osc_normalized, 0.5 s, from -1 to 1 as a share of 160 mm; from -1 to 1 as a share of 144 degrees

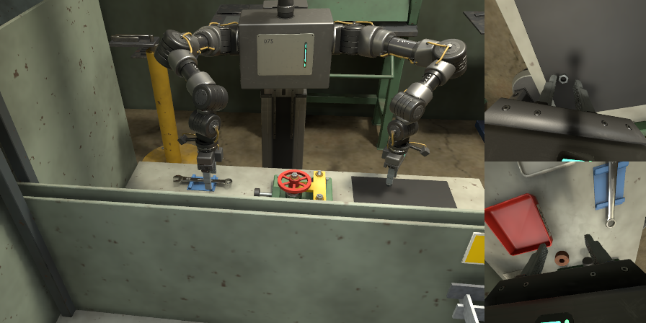R 628 -240 149, 0 0 -100, -100 6 0, 72. L 482 381 45, 0 0 -100, 87 -49 0, 33. Camera 1691 -22 1019, -80 -8 -60, -7 100 -4

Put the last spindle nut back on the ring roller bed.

[0.000, -0.001, 0.000, 0.000, 0.000, 0.000, -0.31, -0.033, -0.012, -0.109, 0.000, 0.000, 0.000, 0.39]
